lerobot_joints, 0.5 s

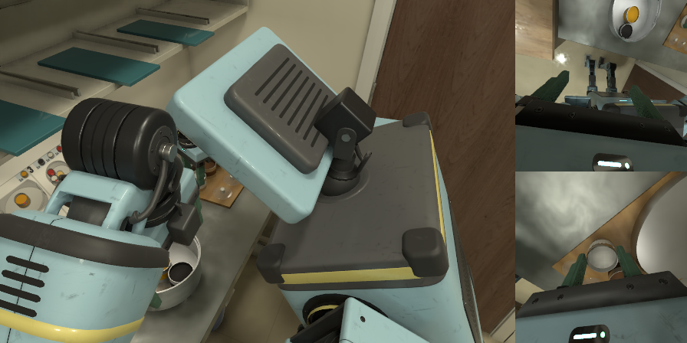R joints 117 46 -81 99 89 -97 -8, 530 -245 916, 0 0 -100, 88 -48 0, 55. L joints 143 50 -53 116 -43 115 -93, 308 218 1206, 0 -21 -98, -2 -98 21, 110. Torso joints 367. Base. Camera 129 464 1582, 22 -75 -63, -95 -31 4
{"right_j1.pos": 116.9, "right_j2.pos": 45.9, "right_j3.pos": -81.3, "right_j4.pos": 99.4, "right_j5.pos": 88.9, "right_j6.pos": -97.0, "right_j7.pos": -8.4, "right_grip.pos": 50, "left_j1.pos": 143.4, "left_j2.pos": 50.2, "left_j3.pos": -53.1, "left_j4.pos": 115.9, "left_j5.pos": -43.3, "left_j6.pos": 115.0, "left_j7.pos": -93.4, "left_grip.pos": 100, "t1.pos": 366.8, "forward.pos": 0.0, "left.pos": 0.0, "turn_left.pos": 0.0}

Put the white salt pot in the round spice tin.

{"right_j1.pos": 122.6, "right_j2.pos": 45.2, "right_j3.pos": -80.6, "right_j4.pos": 98.1, "right_j5.pos": 93.2, "right_j6.pos": -101.0, "right_j7.pos": -8.3, "right_grip.pos": 40, "left_j1.pos": 143.9, "left_j2.pos": 50.0, "left_j3.pos": -53.0, "left_j4.pos": 115.5, "left_j5.pos": -43.1, "left_j6.pos": 115.3, "left_j7.pos": -93.3, "left_grip.pos": 100, "t1.pos": 364.2, "forward.pos": -0.1, "left.pos": -0.1, "turn_left.pos": 0.0}
